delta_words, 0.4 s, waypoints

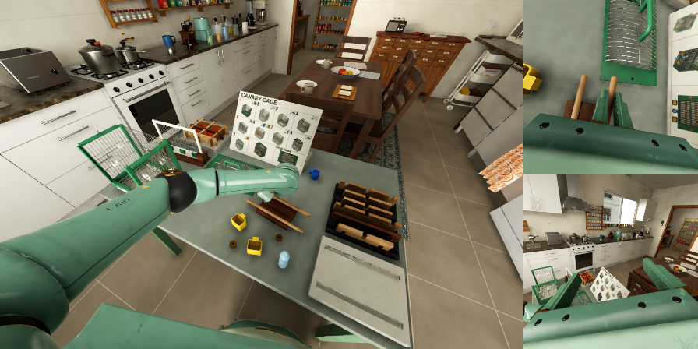R 257 -66 289, -44 7 90, 84 -32 44, 110. L -1 548 434, -33 82 46, 54 -24 80, 11. Base. Head 10 47. Camera 615, 0 73 69, 100 0 0

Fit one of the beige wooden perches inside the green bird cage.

R right 0 tipaway 0 L left 71 up 113 away 17 tipaway 3 ccw 1 tipright 2 close 11 B500500500
